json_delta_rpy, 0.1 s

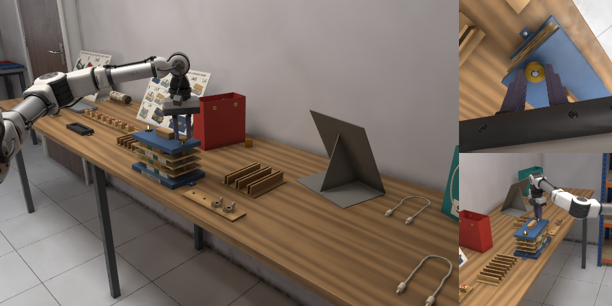R 804 -40 163, -1 -1 -100, -79 61 0, 26. Base. Camera -11 -850 550, 74 56 -37, 60 -80 -1

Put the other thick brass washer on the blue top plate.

{"arm": {"position": {"x": 0.1, "y": -0.1, "z": -2.3}, "grip": 0.00}}
